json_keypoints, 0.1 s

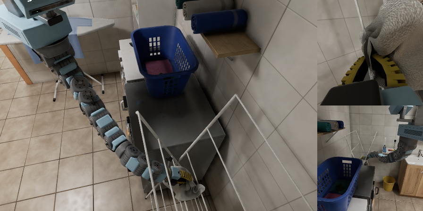R 927 47 0, 67 52 -53, -34 -42 -84, 8. Base. Camera 1006 -329 1041, -39 51 -77, 79 61 1
{"arm": {"points": [846.2, -15.3, 62.6, 931.5, 53.1, 11.4, 922.1, 41.5, -12.2]}, "base": [0.0, 0.0, 0.000]}

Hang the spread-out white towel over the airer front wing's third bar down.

{"arm": {"points": [845.6, -12.4, 60.8, 931.1, 55.2, 8.9, 921.9, 43.8, -14.0]}}
